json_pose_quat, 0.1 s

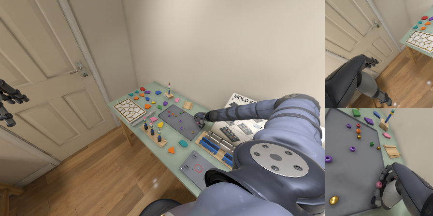R 435 -548 1, 0 0 -100, 96 -26 0, 15, tips 18 26 106, 17 68 108, 6 43 74, -10 40 66, -21 39 60. L 549 216 439, 0 0 -100, -100 0 0, 96, tips 15 12 123, 21 -106 124, 4 -106 125, -13 -107 122, -28 -104 102. Base. Head -31 44. Camera 121 -42 668, 62 -37 -69, -51 -86 0
{"right": {"position": [0.435, -0.548, 0.001], "rotation": [0.001, 0.795, 0.607, 0.001], "gripper": 0.015, "thumb": [0.018, 0.026, 0.106], "index": [0.017, 0.068, 0.108], "middle": [0.006, 0.043, 0.074], "ring": [-0.010, 0.040, 0.066], "little": [-0.021, 0.039, 0.060]}, "left": {"position": [0.549, 0.216, 0.439], "rotation": [0.000, 0.707, -0.707, 0.000], "gripper": 0.096, "thumb": [0.015, 0.012, 0.123], "index": [0.021, -0.106, 0.124], "middle": [0.004, -0.106, 0.125], "ring": [-0.013, -0.107, 0.122], "little": [-0.028, -0.104, 0.102]}, "base": [0.000, 0.000, 0.000], "head": [-0.538, 0.759]}

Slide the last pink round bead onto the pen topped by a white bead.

{"right": {"gripper": 0.009, "thumb": [0.018, 0.031, 0.106], "index": [0.018, 0.063, 0.108]}, "head": [-0.535, 0.760]}
